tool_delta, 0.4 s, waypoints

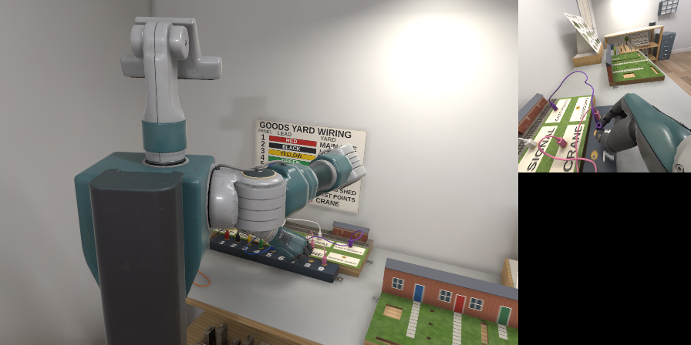R 159 600 1102, 48 70 53, 74 0 -67, 1, tips 16 35 124, 16 56 125, 7 45 62, -10 43 56, -22 42 51. Camera 675, 1 30 95, 100 -2 0

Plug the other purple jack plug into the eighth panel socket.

R506506522500502500499t501509497i501491497m500500500r500499500l501499501
